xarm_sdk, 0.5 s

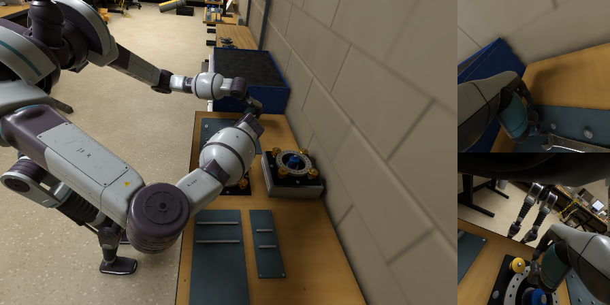R 569 -68 882, 0 1 -100, -98 22 0, 0, tips 24 43 133, 27 71 135, 9 56 79. L 800 399 823, 0 -1 -100, -82 -57 0, 9, tips 24 -37 133, 26 -79 135, 8 -54 93. Base. Camera 548 -707 1554, 9 74 -66, 100 -5 8
right.set_servo_cartesian([569.4, -68.0, 882.3, 179.8, 0.6, -102.8])
right.set_gripper_position(0)
right.move_thumb(24.1, 43.3, 133.2)
right.move_index(27.1, 70.5, 135.4)
right.move_middle(8.7, 55.6, 79.3)
left.set_servo_cartesian([800.3, 399.3, 822.5, 179.8, -0.3, -55.4])
left.set_gripper_position(66)
left.move_thumb(23.9, -36.9, 133.0)
left.move_index(26.1, -79.1, 134.8)
left.move_middle(8.5, -54.2, 93.3)
base.move(0.0, 0.0, 0.0)

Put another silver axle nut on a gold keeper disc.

right.set_servo_cartesian([571.2, -93.7, 861.4, 179.8, -0.2, -96.8])
right.move_thumb(25.2, 51.1, 129.9)
right.move_index(28.3, 63.5, 131.5)
right.move_middle(8.6, 55.7, 80.0)
left.set_servo_cartesian([800.5, 399.8, 807.9, 179.9, -0.3, -55.4])
left.set_gripper_position(67)
left.move_middle(8.2, -54.2, 93.6)
base.move(0.0, 0.1, 0.0)
